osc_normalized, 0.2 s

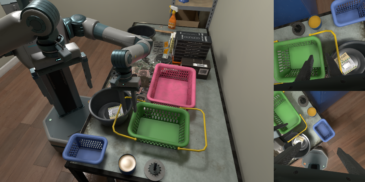R 657 2 407, 0 0 -100, 0 -100 0, 128. L 689 221 190, 26 -4 -97, -72 -67 -17, 42. Camera 1129 -37 834, -58 39 -71, 56 83 0

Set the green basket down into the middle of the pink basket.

[0.000, 0.000, 0.000, 0.000, 0.000, 0.000, -1.00, 0.004, -0.012, -0.038, 0.000, 0.000, 0.000, 0.34]
